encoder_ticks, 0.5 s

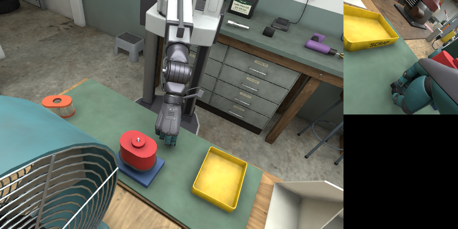R joints -16 78 63 -6 -41 9, 665 185 30, 0 0 -100, 99 17 0, 8, tips 15 35 122, 24 60 122, 5 56 124, -8 29 64, -17 31 57. Torso joints 706. Camera 1111 240 610, -70 -10 -71, -28 95 13
1863,2932,63,1985,1582,2155,8,15,35,122,24,60,122,5,56,124,-8,29,64,-17,31,57,706

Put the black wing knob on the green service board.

1863,2932,63,1985,1582,2155,11,15,34,122,25,63,122,5,58,123,-8,29,64,-18,31,56,706
